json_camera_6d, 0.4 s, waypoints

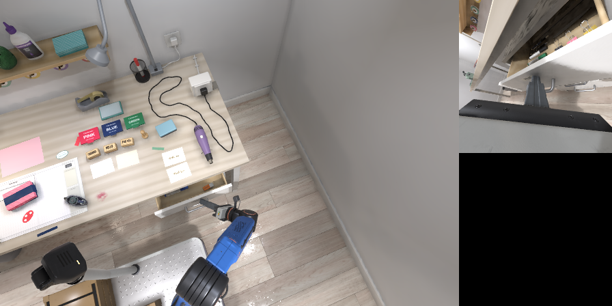R -138 252 1381, -81 -22 54, 53 8 84, 0. Camera 1471, 0 -35 -94
{"arm": {"position": [-0.138, 0.252, 1.381], "rotation": [0.231, -0.971, -0.056, 0.533, 0.078, 0.843], "gripper": 0.000}}

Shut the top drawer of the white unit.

{"arm": {"position": [-0.160, 0.197, 1.401], "rotation": [0.238, -0.969, -0.061, 0.533, 0.078, 0.843], "gripper": 0.000}}
